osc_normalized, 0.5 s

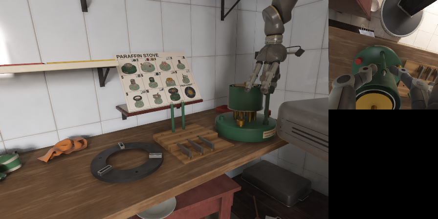R 450 -40 220, -2 3 -100, -53 85 4, 28, tips 0 -27 176, 30 124 157, 0 25 178, -30 121 160. Base. Camera -228 487 355, 96 -12 -25, -14 -99 -6

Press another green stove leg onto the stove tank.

[-0.009, 0.001, 0.155, 0.000, 0.000, 0.000, 0.64, 0.000, 0.000, 0.000, 0.000, 0.000, 0.000, 0.000, 0.000, 0.000, 0.000, -0.006, 0.006, 0.000, 0.000, 0.000]
